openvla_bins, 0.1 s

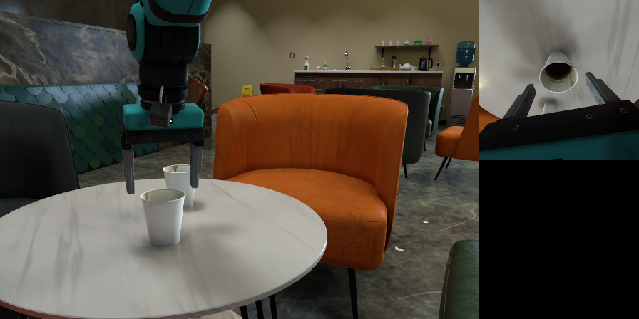R -120 35 615, -7 93 37, -93 7 -36, 89. Camera 818, 1 -98 -21

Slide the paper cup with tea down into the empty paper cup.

128 131 129 128 128 128 177
